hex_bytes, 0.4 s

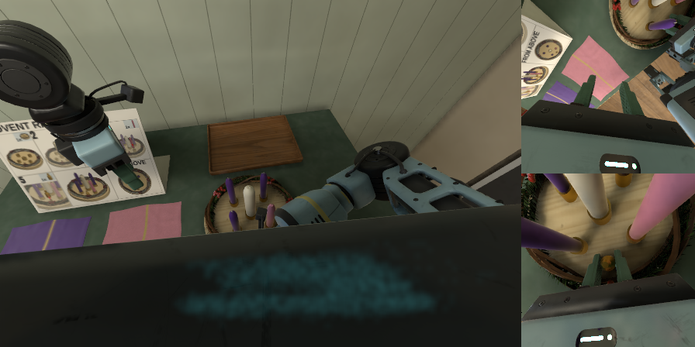R -16 582 181, -10 87 49, 98 0 19, 23. L -258 314 223, 0 100 0, 65 0 -76, 44. Base. Head -6 54. Camera 627, 0 81 58, 100 0 0

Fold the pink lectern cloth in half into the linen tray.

7F57FD7FA8008008009DD80080080080080080099B800800800800800
